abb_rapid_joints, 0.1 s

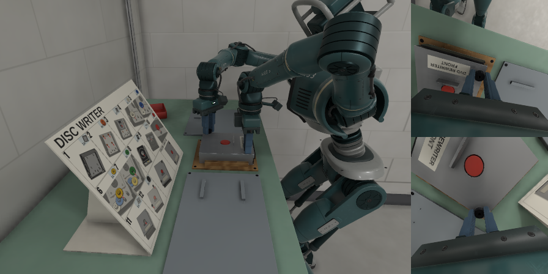R joints 103 0 -97 76 -75 86 -67, 452 75 57, 0 1 -100, 63 78 1, 20. L joints -33 135 39 134 116 -64 68, 319 202 58, 0 0 -100, -7 100 0, 21. Torso joints 301. Base. Camera 385 914 448, 8 -89 -45, -100 -9 -1
T_ROB_R: MoveAbsJ [103.3,0.2,-96.9,75.8,-75.3,86.3,-66.7], vmax, fine, tool0;
T_ROB_R: g_MoveTo 20.4;
T_ROB_L: MoveAbsJ [-32.5,134.6,38.5,133.7,116.5,-63.6,68.2], vmax, fine, tool0;
T_ROB_L: g_MoveTo 20.6;
Set_torso [301.2];
Set_base [0.0,0.0,0.0];

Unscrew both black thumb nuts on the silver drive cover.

T_ROB_R: MoveAbsJ [102.0,0.3,-95.3,75.9,-77.1,87.5,-93.3], vmax, fine, tool0;
T_ROB_R: g_MoveTo 10.6;
T_ROB_L: MoveAbsJ [-32.4,135.0,38.2,133.7,116.6,-63.3,95.5], vmax, fine, tool0;
T_ROB_L: g_MoveTo 10.8;
Set_torso [302.0];
Set_base [-0.1,0.0,0.0];
